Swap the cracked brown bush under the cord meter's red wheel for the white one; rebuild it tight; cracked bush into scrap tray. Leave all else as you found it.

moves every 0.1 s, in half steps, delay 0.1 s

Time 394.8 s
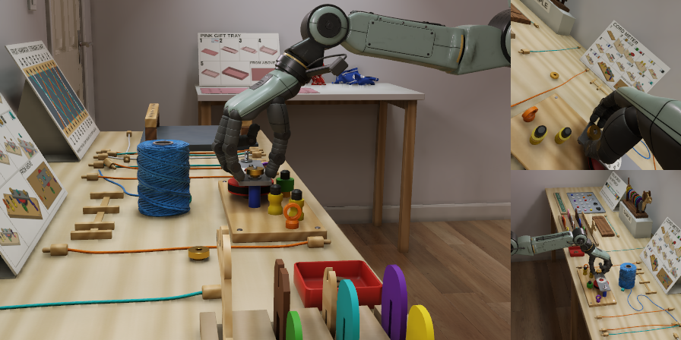C512 R497560523499600500404499471037t520528648i531585650m508583649r487549580e611506543

Ri500498500
hold
Ri500497500
Rt500501500i500498499m500499500
Rt500504500i500499500m500495500
R502502501500500500500t500508500m499491500
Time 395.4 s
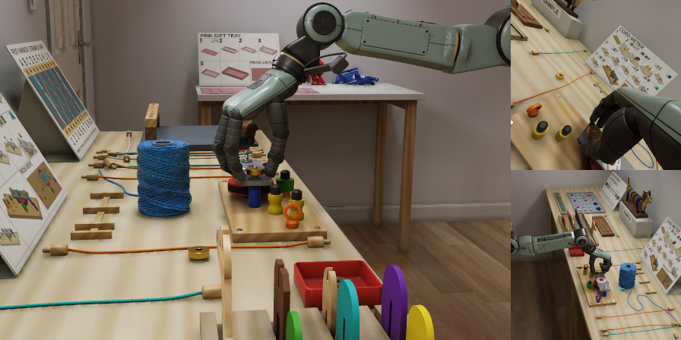C512 R497560523499600500406500466036t520529648i531585650m509583650r487549580e609506543

Rt500510500m499500500
Rt500504499i499496499m500498499
Rt500503499i499495499r500500498
Rt500505498i499493499m500495499
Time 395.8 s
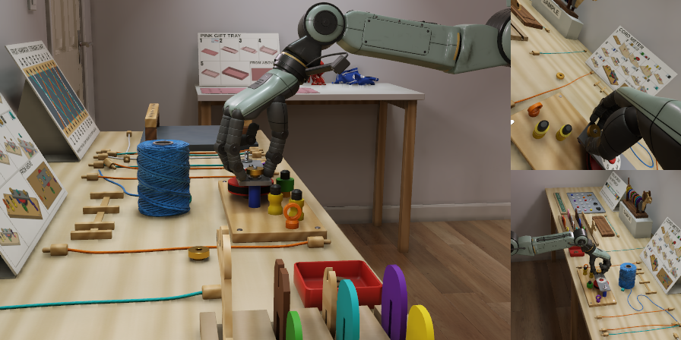C512 R497560523499600500406500466028t520534649i531583650m508579649r487549580e610506543

Rt500506498i500495499r500500497
Rt501507498m500496499
Rt501508499m500496499r500500498
R498500499t501508499i500498500
Rt500509498m499495499r500501498
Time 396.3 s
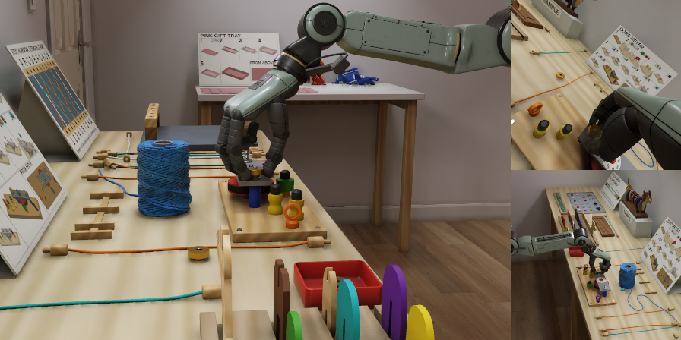C512 R497560523500600500406500466023t520535648i530577649m508577649r487549576e610506543

Rt501511497i500497500m499494498
Rt501513497i500496500m500493498
R498502499500506500500t501514496i499496499r500500499
R498502501500512500500t501515496i499496499m500492497
R500502500500516500500t501517496i499496499m499491497
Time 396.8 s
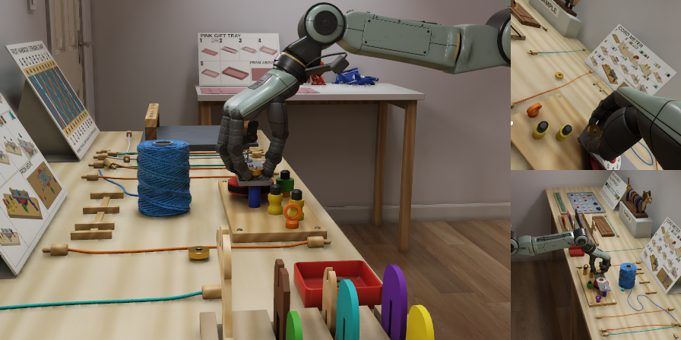C512 R497560523500600500405500468021t519535648i530575649m508576650r487550574e610506543

R499502498501522502500i499495499r500500499
R498502501501532502500t502518495m500490496
R498502501500540500500t504519494i499494498m500490496
R498502499500538500500t505520494i499493498m500490496
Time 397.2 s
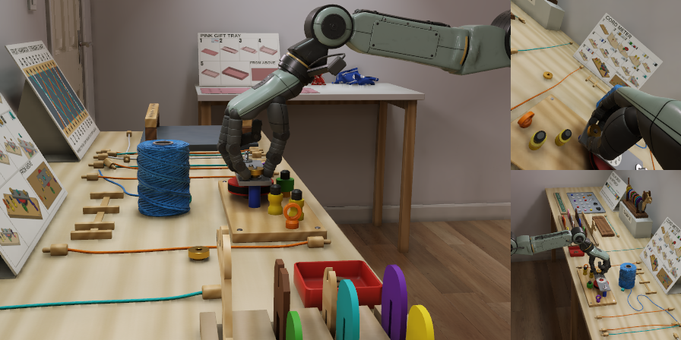C512 R497560523500600500401500488020t517536648i530575649m508575650r487549573e612507542

R498502499500534500500
R498502501500528500500t507522493m499488495r500500499
R498502501501524502500t507523493i498493497
R498502501501520502500t508524492i498492497
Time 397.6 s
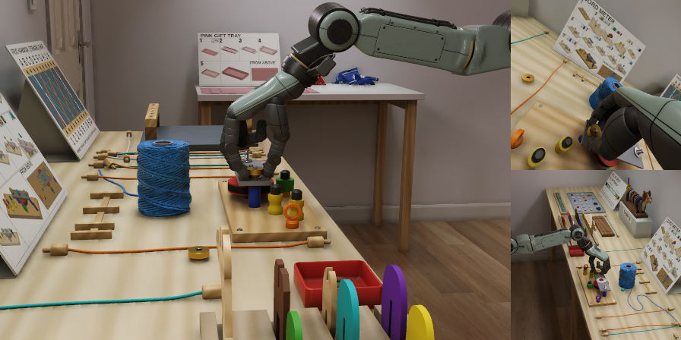C512 R497560523500600500401500512019t516537648i531574649m508575649r487549573e612507541

R496502501500516500500
R496502501502514499500t509525492i498491497m500487495r500501499
R496502501502512499500t509526491i498490497m500487494
R496502501500508500500t510527490m500486494
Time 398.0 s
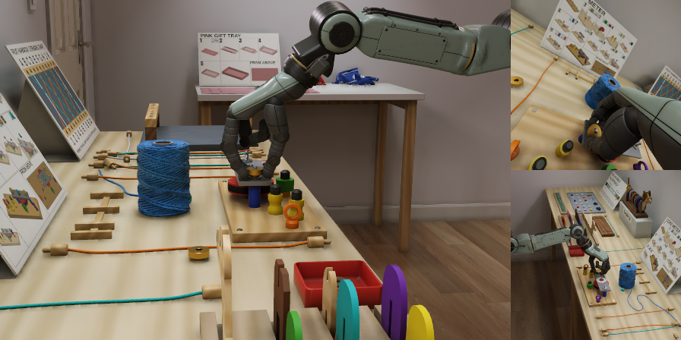C512 R497560523500600501403500523018t516537648i531574649m507575649r487550572e611506540

hold
Rt510529489i498489496m500486494r500500499
hold
Rt508525492i498490497m500488495
Rt503510498i499496499m500495498
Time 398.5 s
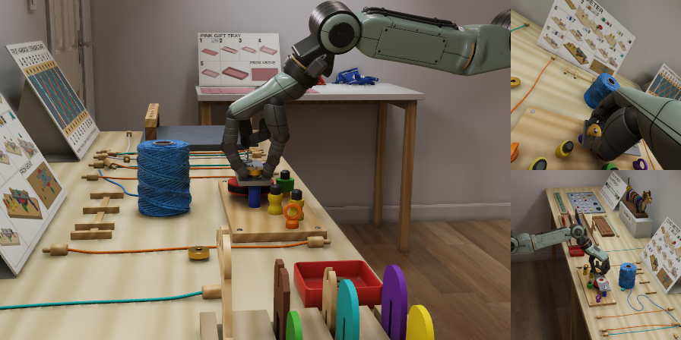C512 R497560523500600501403500525018t517537648i531574649m508575649r487550571e611506540

Rt500499500i500501500m499500500r500500501
Rm499501500
R498502501i500502500m500501500
Rt501500500m500501500
Rt501499500i500503500m500503500
Rt501494500i499507500m500507500r500499502
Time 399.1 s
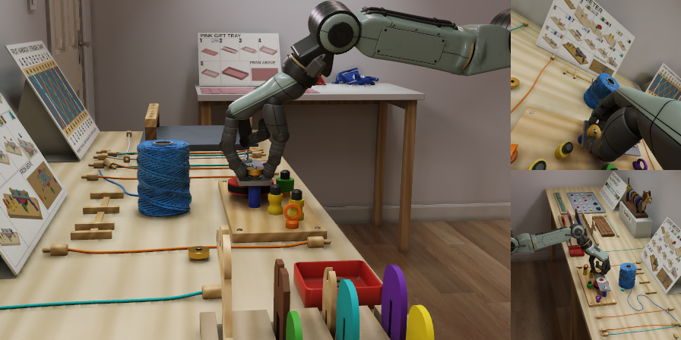C512 R497560523500600500403500526023t516534648i531576649m508576650r487550571e611506540

Rt503493500i499507501r500499505
Rt503493500r500499506
Rt503496501m501502501r500499505
R500500500500490500500t501500500m501503501r500499503
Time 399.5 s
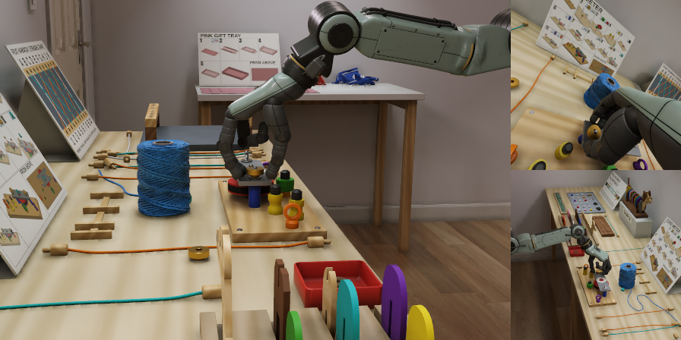C512 R497560523500600501403500526037t519527648i530584650m508582649r487549577e611506540

R500500500500478500500t500502500r500499502
R500500500500464500500
R500500500500452500500m500502501r500500501
R500500500498448501500
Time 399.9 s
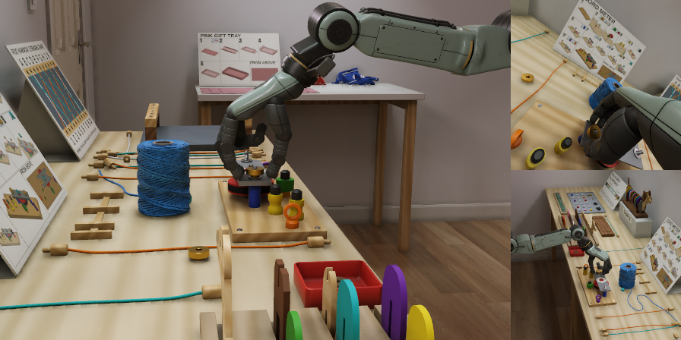C512 R497560523500600501400500504037t519528648i530584650m508584650r487548579e612506541

R500500500498450501500
R500502500500458500500
R500502500500470500500m500501500
R500502500498484501500
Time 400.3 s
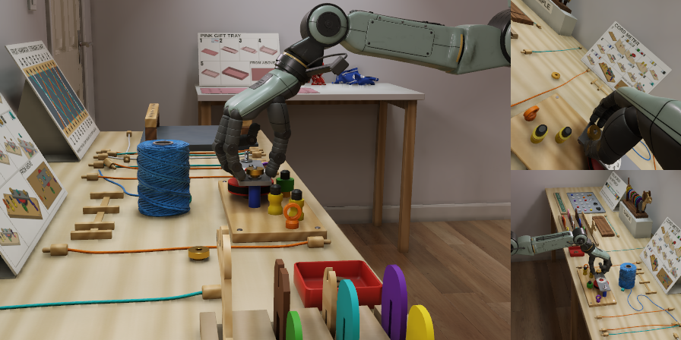C512 R497560523499600501405499470037t519528648i530584650m508584650r487548580e610506543

hold
R500500500499500498500
hold
hold
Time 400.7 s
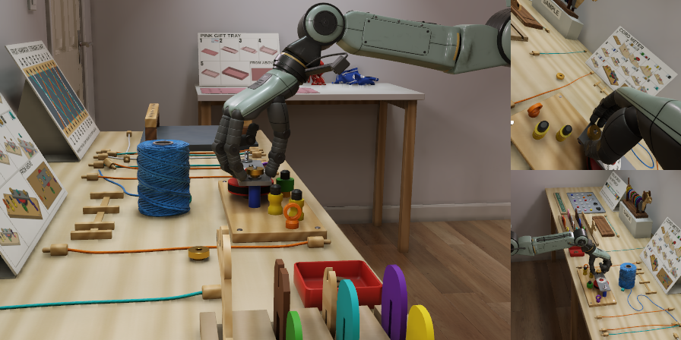C512 R497560523499600500406499465037t519528648i530584650m508585650r487548580e610506543

Ri500499500m500498500
Rt500504500i500495500m500495500
Rt500507501i500492500m500491500
Rt500510501i500489500m500500499
Ri500489500m500503500
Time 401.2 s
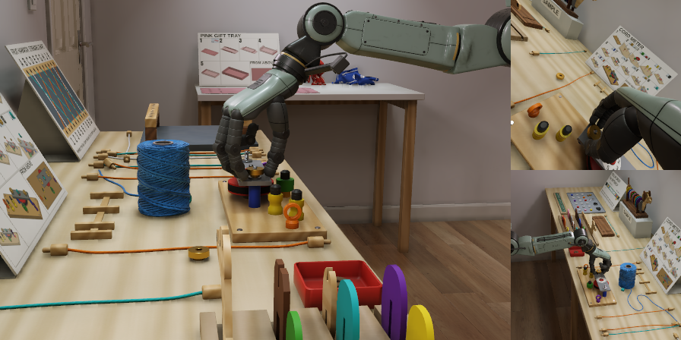C512 R497560523499600500406500466029t519531649i530579650m508580650r487548580e609506543

Rt502517495i499494498m499492497r500500499
Rt504536484i497485493m499480493r500500496
Rt507552471i496476487m499472487
Rt507550473m499479489r500500496
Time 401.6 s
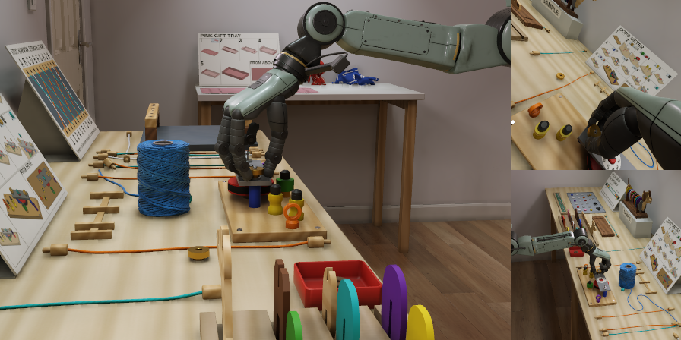C512 R497560523500600500406500466020t519535649i530575650m508575648r487548578e610506543

Rt508551473i496472488m498476489r500500497
Rr500500497
Rr500500497
Ri494474489r500501497
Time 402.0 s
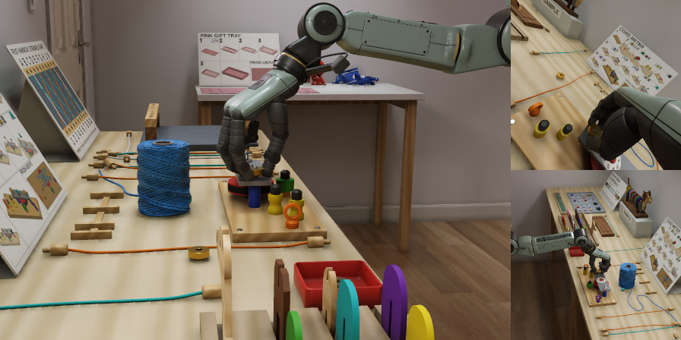C512 R497560523500600500406500466018t518537648i532573649m508574648r487548574e610506543

R498500499
R498500499500508500500t509551472r500501497
R498500499500516500500
R498502499500520500500
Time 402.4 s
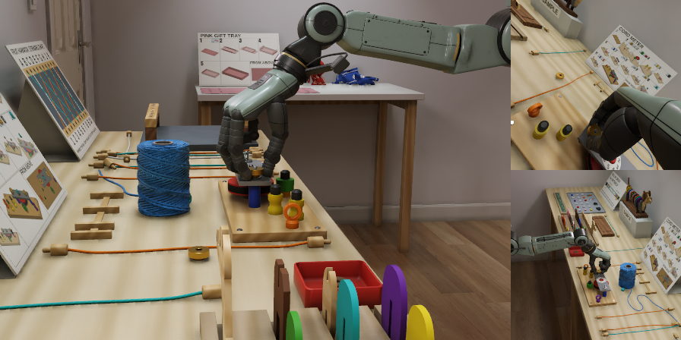C512 R497560523500600500405500468019t518536648i528575649m508574648r487549570e610506543

R498502501500522500500i499472488r500501498
R498500501501522502500
R498500499501520502500
R497500497500514500500t512551473i493474489m498476488r500501500
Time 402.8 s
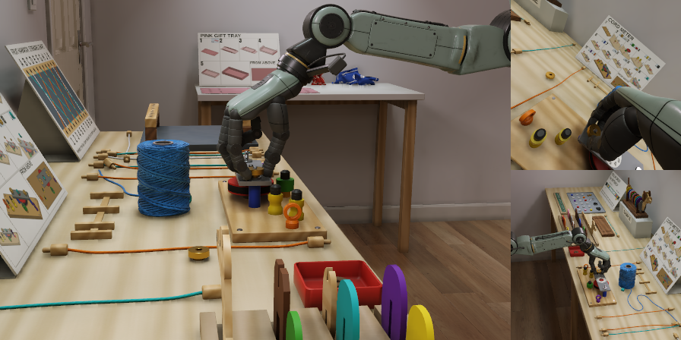C512 R497560524499600500402499483017t516537648i533573649m509574648r487550568e612507542

R497500497500510500500
R497500497500506500500
Rt516551473i498473488
hold
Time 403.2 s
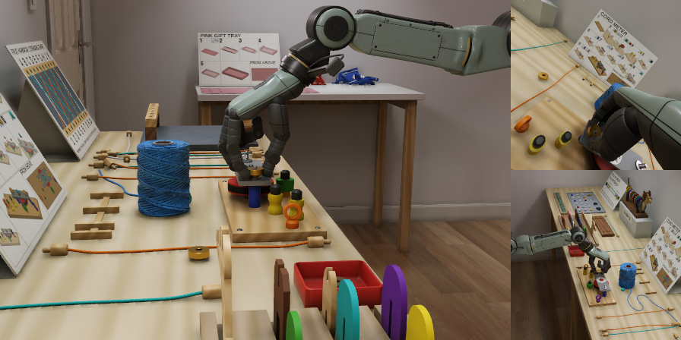C512 R497560523499600500400499491018t514537648i527574650m506573648r487551568e612507542

hold
R500502500502510499500
R499502498502518499500i502471487m500479489
R499502498500520500500
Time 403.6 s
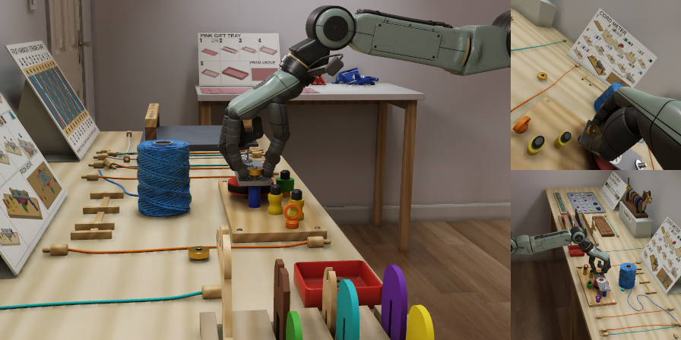C512 R497560523499600500400499491018t517536648i524575650m506572648r487551568e612507542

R499502498499522498500
R499500498500522500500t511551472i501470487m504484491
R497500497500520500500i500468486m504489494
R496500495502516499500
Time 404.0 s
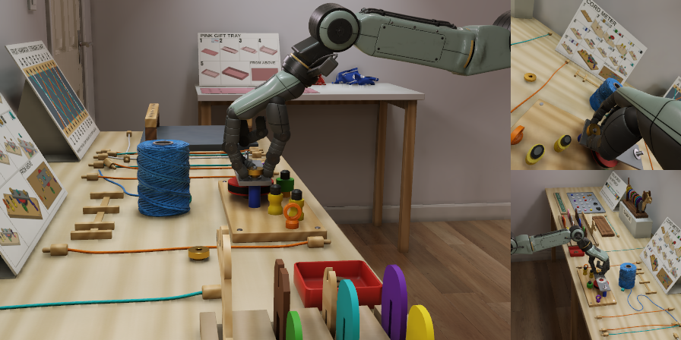C512 R497560524500600500400500506014t518538648i527576650m503565646r487551568e613507541

R498502492502512499500
Rt510550473i501467486m501487493
hold
hold
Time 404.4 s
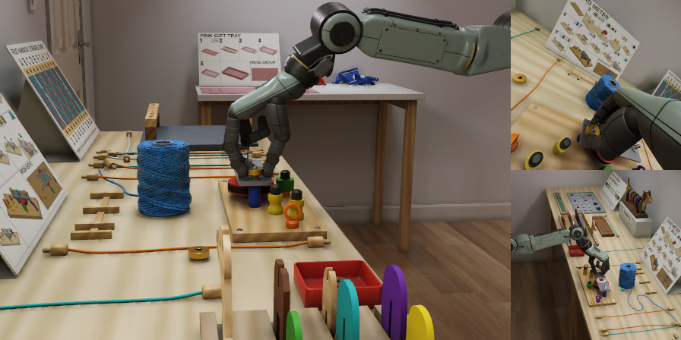C512 R497560524499600501401499517015t518538648i527577650m506567647r487551568e612507541

Ri495469486m499486492
hold
hold
R497500490499508498500
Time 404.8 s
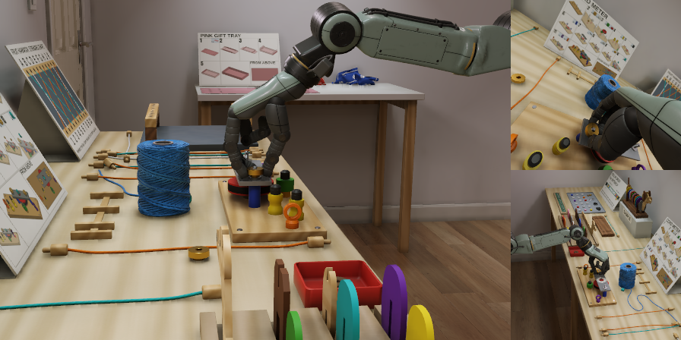C512 R497560525499600501402499517013t516539647i530576650m507566646r487551568e612507541

R497500490499516498500t514548474i497468486m500488494
R495502491499520498500
R497502490500520500500
R495502489500520500500
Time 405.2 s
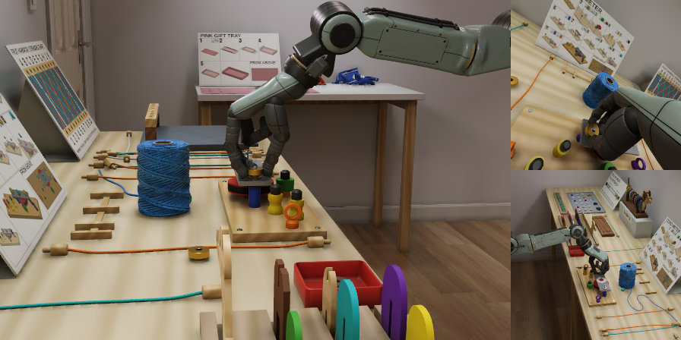C512 R497560525500600501403499525012t515539647i531575650m506566646r487551568e611506540

R495502489499518498500
R495500489499514498500t517547474
R495502491499510498500
Rt520546475
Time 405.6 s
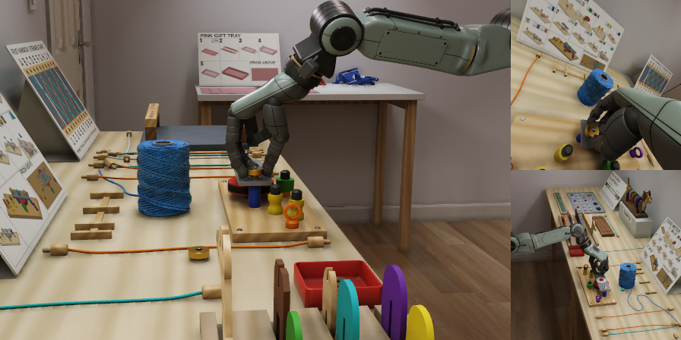C512 R498560524499600501409499540010t512541646i534573650m506566646r487551568e610506539

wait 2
Rt511525491i495485494m501494497
Rt500501500i500499500m500499500
Rt500499500i500501500m500501500
R495502491
